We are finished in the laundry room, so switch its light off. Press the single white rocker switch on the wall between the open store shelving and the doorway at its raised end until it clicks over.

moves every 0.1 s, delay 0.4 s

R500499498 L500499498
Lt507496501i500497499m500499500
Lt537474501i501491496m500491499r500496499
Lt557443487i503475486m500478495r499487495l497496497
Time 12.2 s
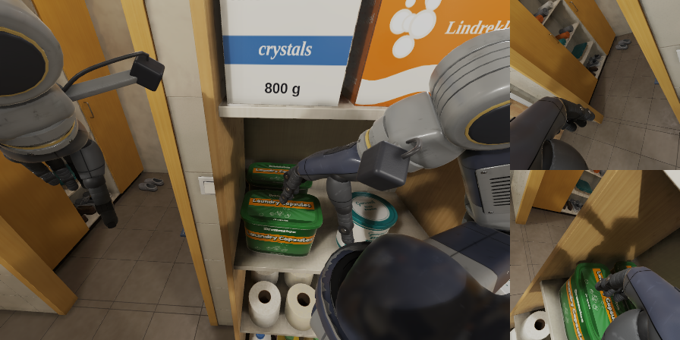C534 R523562310500600500434500575096t515488623i521606624m504606625r487607622l472604602e598561304 L443551309500600500566500425096t515512623i521394624m504394625r487393622l472396602e402533248

Lt549419466i505470479m500462483r497472485l494491493
Lt509414453i504473478m500465480r496470480l490484486
Lt485440465i503485485m500479484l491484485
Lt480470481i501495495m501492492r498491492l495493493
Lt488490495i501497497m501500499l498498497
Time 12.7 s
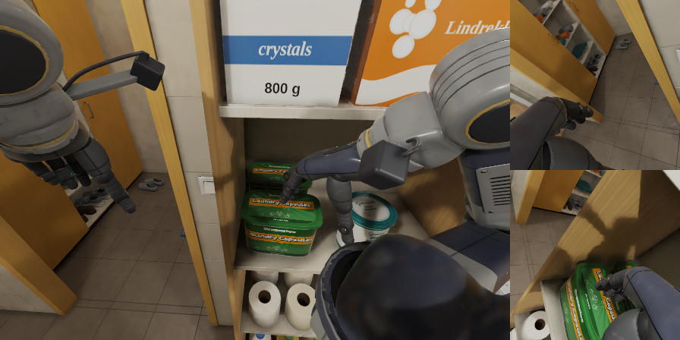C534 R523562310500600500434500575096t515488623i521606624m504606625r487607622l472604602e598561304 L443551309500600500566500425081t565473619i523378616m504377622r487384618l470394602e402533248

Lt495502505i501506505m500528517r500512510l499502501
Lt492511513i502517513m500583513r503561521l502525513
Lt485518516i502525517m501605472r506598492l511566504
Lt479518512m501573442r506584449l516576470
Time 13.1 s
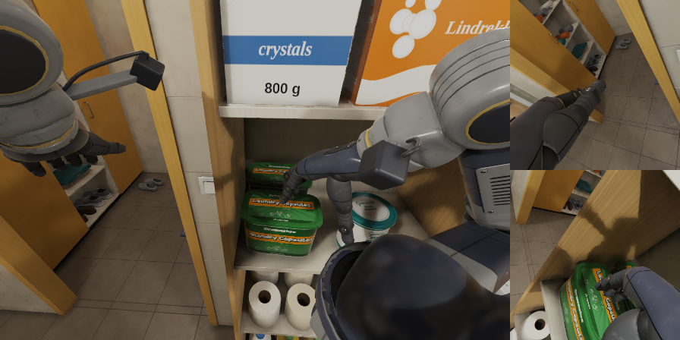C534 R523562310500600500434500575096t515488623i521606624m504606625r487607622l472604602e598561304 L443551309500600500566500425029t561399576i526361602m504350606r483357600l462381591e402533248

Lt482513507i501510505r503540440l511548450
Lt490506502i500506503
Lt498502500i500504502m500500493l502499485
L500500498t500502500m500499495l501499495
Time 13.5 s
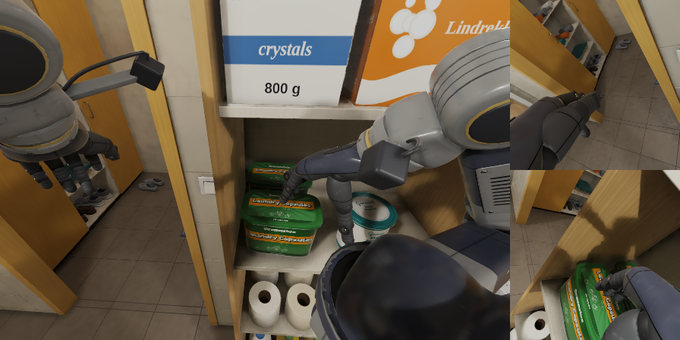C534 R523562310500600500434500575096t515488623i521606624m504606625r487607622l472604602e598561304 L443551309500600500566500425000t546412591i528381617m505451602r489443609l470434603e402533248

L500508504503500497500l501500498
L501520515507499493500t499501500l500500499
L503528523510498491500
L505533527511498489500
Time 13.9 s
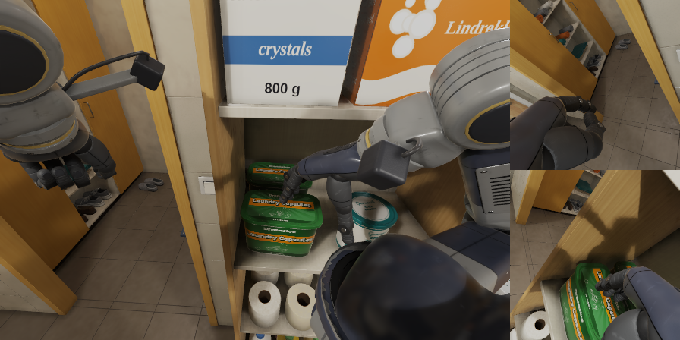C534 R523562310500600500434500575096t515488623i521606624m504606625r487607622l472604602e598561304 L443551309500600500566500425000t533420594i529389621m505461567r490463559l478463556e402533248

L507535529512498488500e491533504
L509536530513498488500e492535503
L511535530514497488500e495537504
L513536530514497488500e498536504
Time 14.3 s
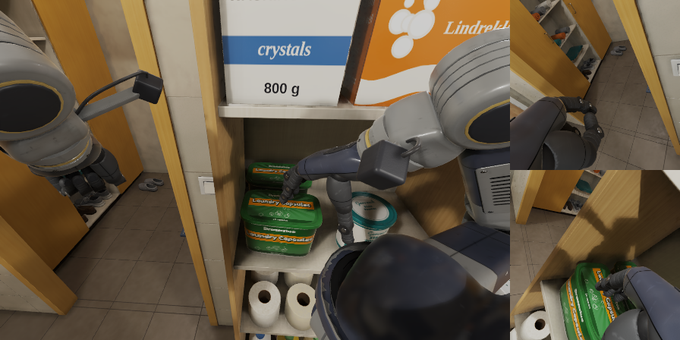C534 R523562310500600500434500575096t515488623i521606624m504606625r487607622l472604602e598561304 L444561318511599511568501426000t533422594i529390622m505460564r490463559l478463554e398545250

L514536530513497488500
L514536530514497487500
L515537530514497487500
L515537530514497488500e509539503
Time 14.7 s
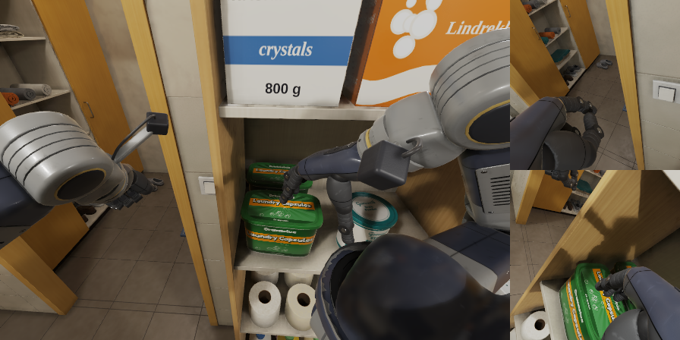C534 R523562310500600500434500575096t515488623i521606624m504606625r487607622l472604602e598561303 L449577333528591530571502429000t533422594i529390622m505460564r490463559l478463554e396560252

L515537529513497488500e512539502
L516537528513497488500e516538503
L516536527512497489500
L515535525511498490500
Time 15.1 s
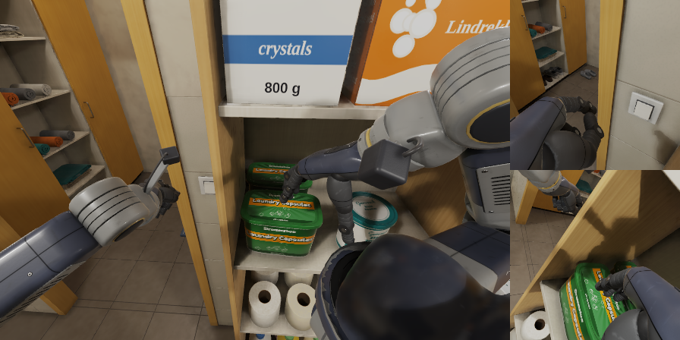C534 R523562310500600500434500575096t515488623i521606624m504606625r487607622l472604602e598561303 L457593347543577548574501432000t533422594i529390622m505460564r490463559l478463554e399578254

L514532522511498491500
L512529520510498492500
L510525516507499493500e520520501
L507519511505499495500e516514501
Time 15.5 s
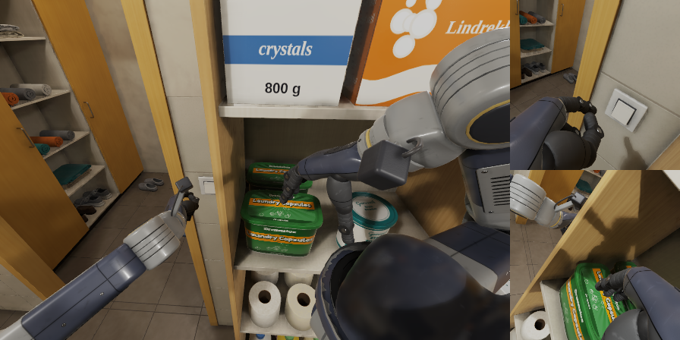C534 R523562310500600500434500575096t515488623i521606624m504606625r487607622l472604602e598561303 L464609361553559562576500435000t533422594i529390622m505460564r490463559l478463554e407594255

L504511506504499497500e511510501
L501504501
hold
hold
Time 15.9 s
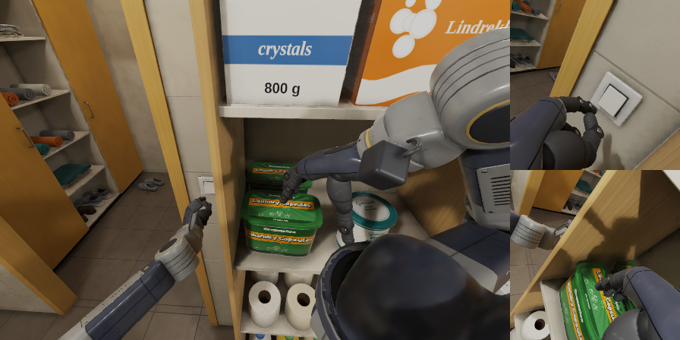C534 R523562310500600500434500575096t515488623i521606624m504606625r487607622l472604602e598561303 L470621370558544569577499436000t533422594i529390622m505460564r490463559l478463554e416604255

hold
R500500498 L500499499
L500499501
L500500507
L500500513
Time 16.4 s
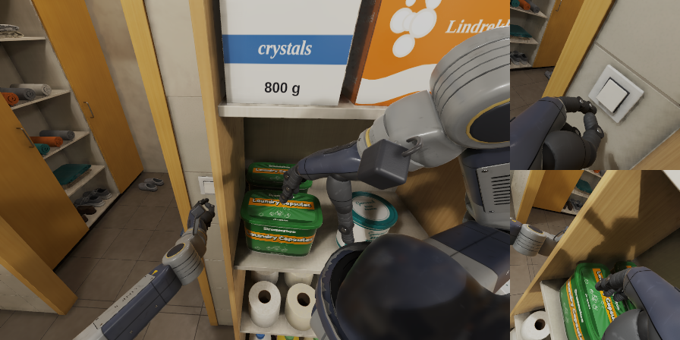C534 R523562310500600500434500575096t515488623i521606624m504606625r487607622l472604602e598561303 L470622371558542570577499437000t533422594i529390622m505460564r490463559l478463554e417605255

L501500516
L501500516
L501499512
L500498508
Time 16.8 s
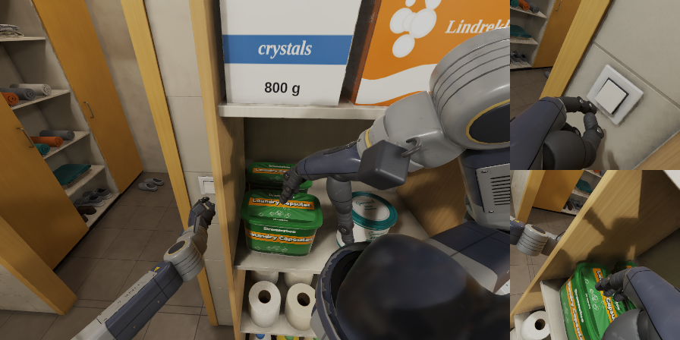C534 R523562310500600500434500575096t515488623i521606624m504606625r487607622l472604602e598561304 L471623375558542570577499437000t533422594i529390622m505460564r490463559l478463554e419604257

L500498506
L500499504
hold
hold
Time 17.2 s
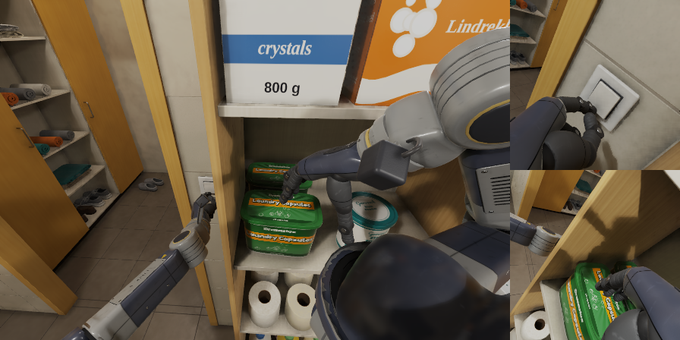C534 R523562310500600500434500575096t515488623i521606624m504606625r487607622l472604602e598561303 L471623381558542570577499437000t533422594i528390622m505460564r490463559l478463554e423601261

L501500500i503497498
L501501489i503496498e490501494
L499500475i503496498
L497499463i500499500
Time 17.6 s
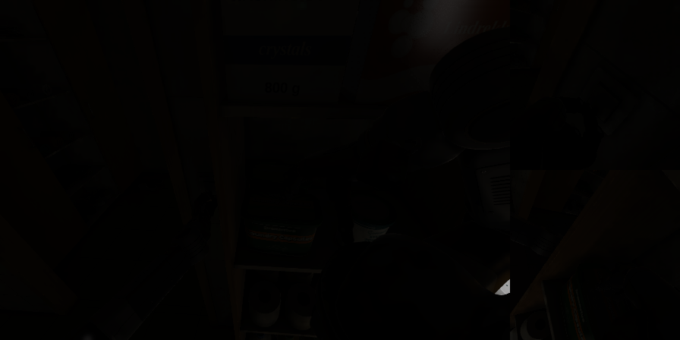C534 R523562310500600500434500575096t515488623i521606624m504606625r487607622l472604602e598561305 L471623383557541571578499438000t533422594i527393623m505460564r490463559l478463554e424601263

L497499457
L498499460i499501501
L499499468e487510481
L500500483
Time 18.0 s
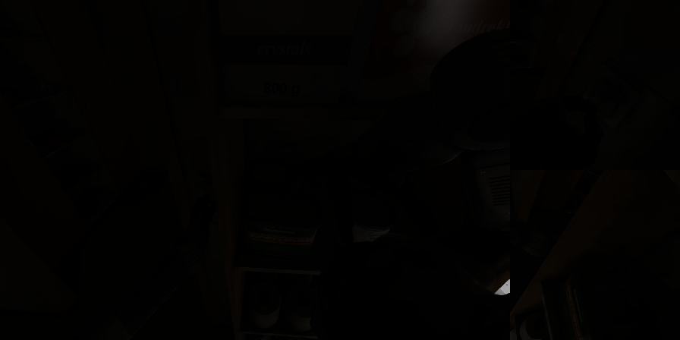C534 R523562310500600499434500575096t515488623i521606624m504606625r487607622l472604602e597561303 L470623373557542570578499437000t533422594i530389621m505460564r490463559l478463554e418605255

L500500495
hold
hold
hold
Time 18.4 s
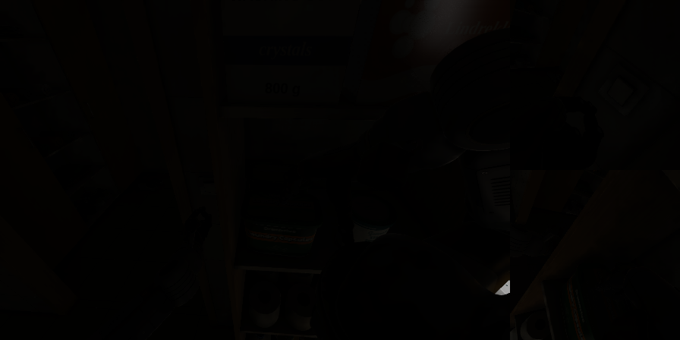C534 R523562310500600500434500575096t515488623i521606624m504606625r487607622l472604602e598562304 L470623361558541570578499437000t533422594i529390622m505460564r490463559l478463554e413610248

hold
L500499496
L500499496
L499499497
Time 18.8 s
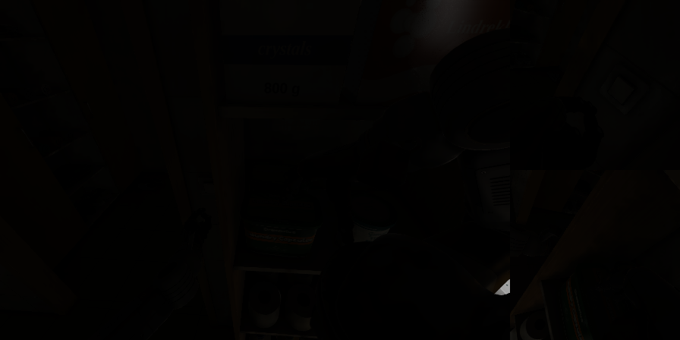C534 R523562310500600500434500575096t515488623i521606624m504606625r487607622l472604602e598561303 L469623360558542570578499437000t533422594i529390622m505460564r490463559l478463554e412610247

hold
hold
hold
hold
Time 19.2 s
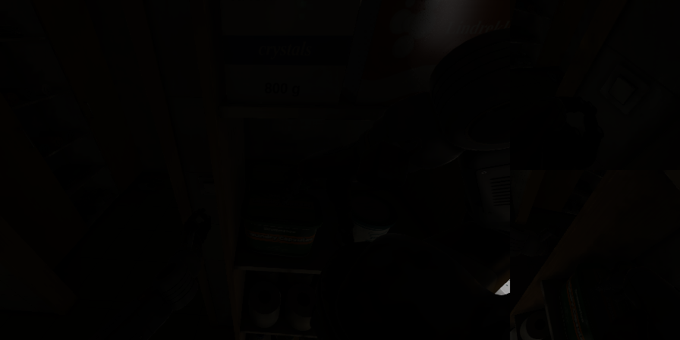C534 R523562310500600500434500575096t515488623i521606624m504606625r487607622l472604602e598561304 L469623360558542570578499437000t533422594i529390622m505460564r490463559l478463554e412610247

hold
hold
hold
hold
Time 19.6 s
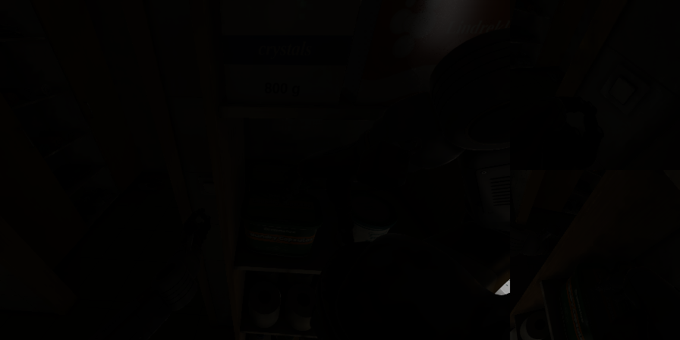C534 R523562310500600500434500575096t515488623i521606624m504606625r487607622l472604602e598561304 L469623360558542570577499437000t533422594i529390622m505460564r490463559l478463554e412610247

hold
hold
hold
hold
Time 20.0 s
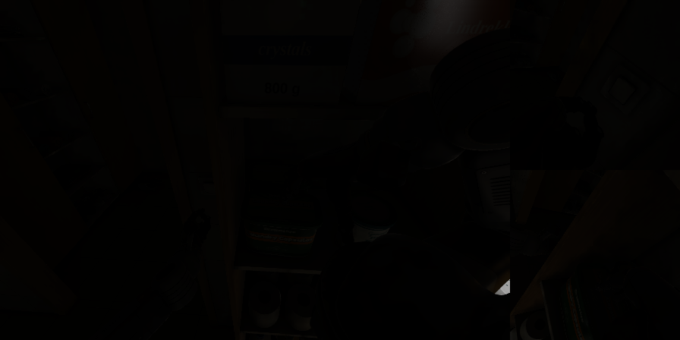C534 R523562310500600500434500575096t515488623i521606624m504606625r487607622l472604602e598561304 L469623360558542570577499437000t533422594i529390622m505460564r490463559l478463554e412610247

done
